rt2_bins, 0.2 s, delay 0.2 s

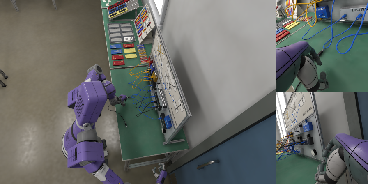R 475 -264 120, -10 86 -50, 80 37 47, 12, tips 18 28 106, 18 66 108, 6 43 74, -10 40 66. L 324 343 40, 21 -12 -97, -48 -88 0, 11, tips 18 -29 106, 17 -65 108, 6 -43 74, -10 -40 66. Base. Camera 167 -446 1576, 17 50 -85, 98 -19 8

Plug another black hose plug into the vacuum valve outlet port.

0 128 128 128 128 128 128 223 128 128 128 128 128 128 128 128 128 128 128 128 134 145 126 127 128 153 226 128 128 128 128 128 128 128 128 128 128 128 128 128 128 128
